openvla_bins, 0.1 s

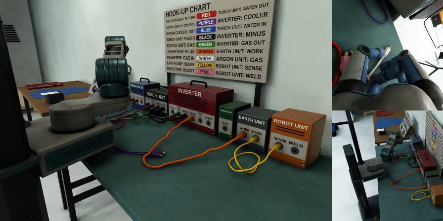R -391 48 1079, -26 83 -50, -93 -8 35, 25, tips 0 -22 157, -12 0 130, 0 22 158, 23 0 97. Base. Camera 391, -2 -96 -28

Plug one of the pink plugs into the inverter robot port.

126 135 124 128 128 128 40 128 128 128 128 128 128 128 128 128 128 128 128 128 128 128
